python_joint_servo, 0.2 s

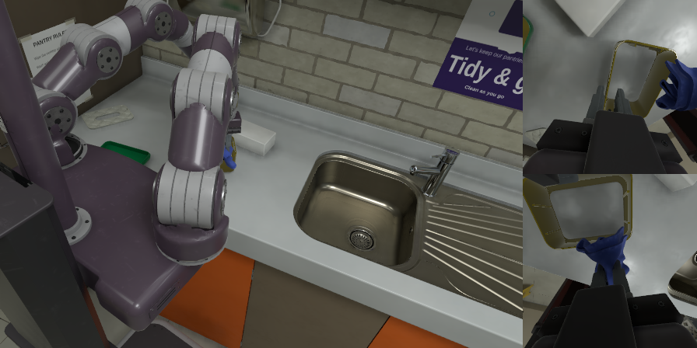R joints -28 48 17 77 0 37 -15, 476 35 130, 1 0 -100, 70 -72 1, 15. L joints -3 60 6 71 2 44 -48, 563 160 116, -2 -2 -100, -76 -65 3, 22. Torso joints 880. Base. Camera -259 -466 833, 67 33 -67, 52 -85 11
right.servo_j([-0.496, 0.830, 0.299, 1.352, -0.008, 0.651, -0.270])
right.gripper.move(0.015)
left.servo_j([-0.048, 1.049, 0.100, 1.247, 0.035, 0.761, -0.842])
left.gripper.move(0.022)
torso.move(0.880)
base.move(0.000, 0.000, 0.000)

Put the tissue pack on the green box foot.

right.servo_j([-0.496, 0.831, 0.299, 1.351, -0.009, 0.651, -0.277])
right.gripper.move(0.008)
left.servo_j([-0.049, 1.053, 0.096, 1.239, 0.029, 0.776, -0.836])
